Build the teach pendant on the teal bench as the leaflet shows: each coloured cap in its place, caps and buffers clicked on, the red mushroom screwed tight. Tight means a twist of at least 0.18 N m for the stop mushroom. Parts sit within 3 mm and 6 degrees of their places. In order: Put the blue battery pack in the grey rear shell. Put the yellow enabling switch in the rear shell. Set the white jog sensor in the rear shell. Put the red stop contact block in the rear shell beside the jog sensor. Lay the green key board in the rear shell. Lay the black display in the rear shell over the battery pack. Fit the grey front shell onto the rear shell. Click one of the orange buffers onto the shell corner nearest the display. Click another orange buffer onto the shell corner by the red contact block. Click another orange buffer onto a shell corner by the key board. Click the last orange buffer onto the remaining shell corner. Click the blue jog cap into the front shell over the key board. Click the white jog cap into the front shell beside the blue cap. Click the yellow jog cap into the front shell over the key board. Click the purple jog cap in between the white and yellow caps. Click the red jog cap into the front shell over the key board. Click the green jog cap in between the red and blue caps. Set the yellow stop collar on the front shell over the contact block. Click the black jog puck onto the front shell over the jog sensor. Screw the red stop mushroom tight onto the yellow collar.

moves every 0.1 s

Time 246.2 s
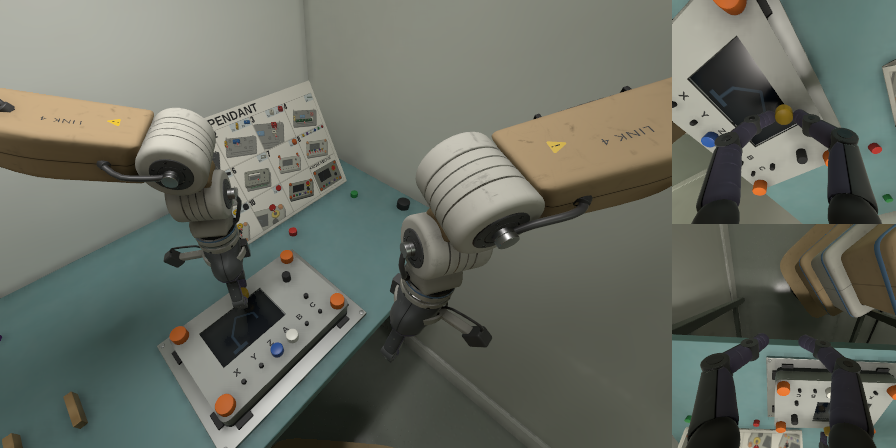C546 R528615297500600500431500427034t500474646i500525647e576522297 L459621321499600500472500596018t500518646i500483647e412529304

L555493490e549493508
L555493489e550494505
L555494489e552496501
L552497489e549501498
L546499491e544504496
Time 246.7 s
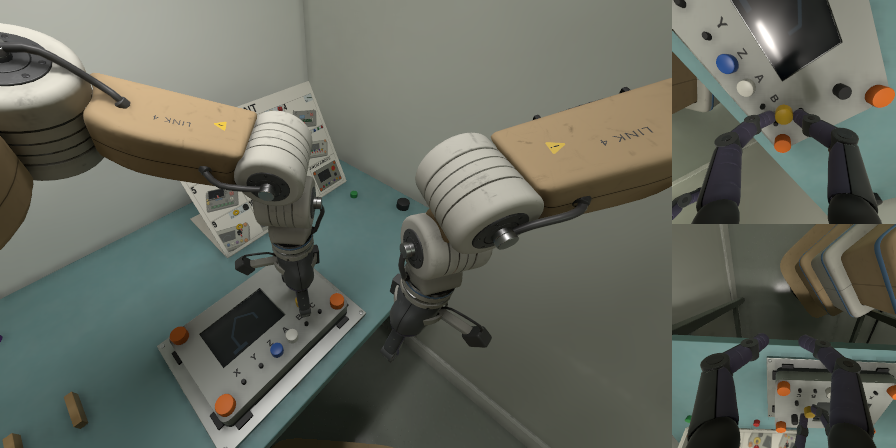C546 R528616297500600500431500427034t500474646i500525647e575522297 L487620317499600500472500596018t500518646i500483647e438527306

L529503494e528508497
L514506496
L504505498
hold
hold
hold
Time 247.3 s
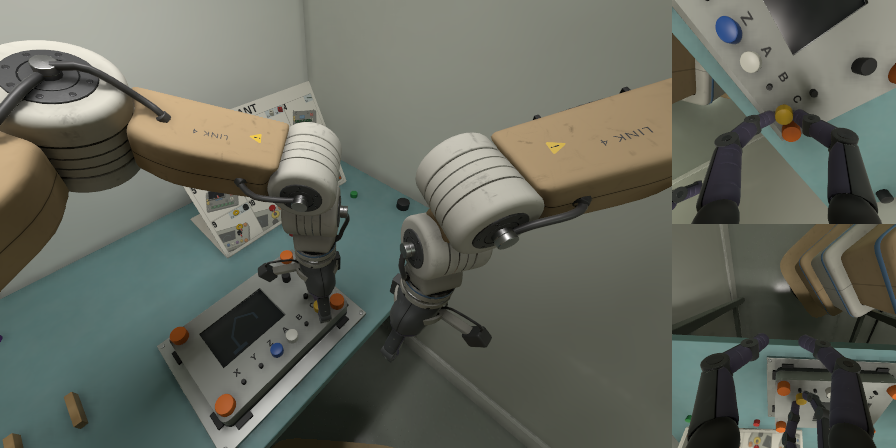C546 R528616297500600500431500427034t500474646i500525647e576522297 L493622316500600500472500596018t500518646i500483647e446529305

hold
hold
L498499498
hold
L498499498
L499499499
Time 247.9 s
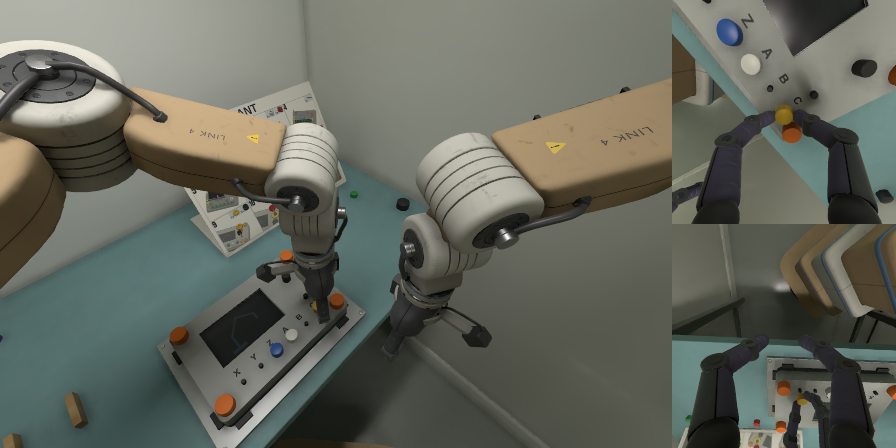C546 R528616297500600500431500427034t500474646i500525647e576522297 L493622316500600500472500596018t500518646i500483647e446529305

hold
hold
L500501499
L500503499t500495498i500506498
L500507499
L500509499t500494498i500508498
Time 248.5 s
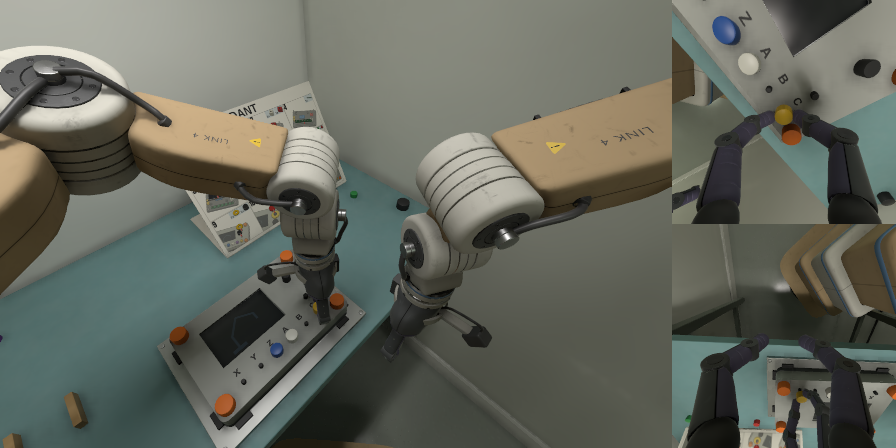C546 R528616297500600500431500427034t500474646i500525647e576522297 L493624316500600500472500596018t500517646i500483647e446531305

L500506499
hold
Li500508497
hold
Lt500496499i500506498
